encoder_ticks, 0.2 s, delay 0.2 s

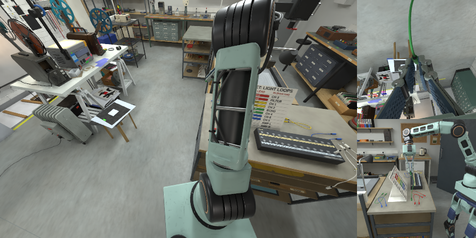R joints 4 32 -41 76 48 94 61, 542 -134 1250, 15 49 -86, -96 29 -1, 10. Torso joints 456. Base. Camera -3 123 1588, 64 -10 -76, -16 -99 0
2090,2410,1579,2914,2596,3119,2740,10,456,0,0,2048

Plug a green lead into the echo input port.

1871,2238,1517,3100,2308,2973,2755,0,456,0,0,2048
